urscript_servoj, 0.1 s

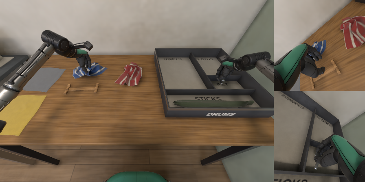R joints 52 56 -41 66 52 -54 20, 622 -493 101, 3 -1 -100, 96 -27 3, 11, tips 15 32 124, 21 59 125, 4 57 125, -13 52 121, -28 55 110. L joints 53 43 -36 90 42 -77 26, 614 270 172, 0 0 -100, -100 0 0, 28, tips 15 -25 124, 21 -68 125, 4 -69 125, -13 -68 122, -27 -71 109. Torso joints 281. Base. Head 0 43. Camera 120 0 535, 67 0 -74, 0 -100 0
servoj([0.9160, 0.9721, -0.7088, 1.1578, 0.9141, -0.9512, 0.3471]) # right
rq_move(226) # right
set_thumb([0.015, 0.032, 0.124]) # right
set_index([0.021, 0.059, 0.125]) # right
set_middle([0.004, 0.057, 0.125]) # right
set_ring([-0.013, 0.052, 0.121]) # right
set_little([-0.028, 0.055, 0.110]) # right
servoj([0.9257, 0.7420, -0.6209, 1.5756, 0.7280, -1.3443, 0.4602]) # left
rq_move(181) # left
set_thumb([0.015, -0.025, 0.124]) # left
set_index([0.021, -0.068, 0.125]) # left
set_middle([0.004, -0.069, 0.125]) # left
set_ring([-0.013, -0.068, 0.122]) # left
set_little([-0.027, -0.071, 0.109]) # left
set_torso([0.281])
set_base([0.000, 0.000, 0.0000])
set_head([-0.0010, 0.7491])

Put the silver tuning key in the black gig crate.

servoj([0.9337, 0.9515, -0.6972, 1.0494, 0.9516, -0.9124, 0.2470]) # right
rq_move(255) # right
set_thumb([0.015, 0.046, 0.120]) # right
set_index([0.020, 0.052, 0.123]) # right
set_middle([0.004, 0.052, 0.122]) # right
set_ring([-0.013, -0.069, 0.122]) # left
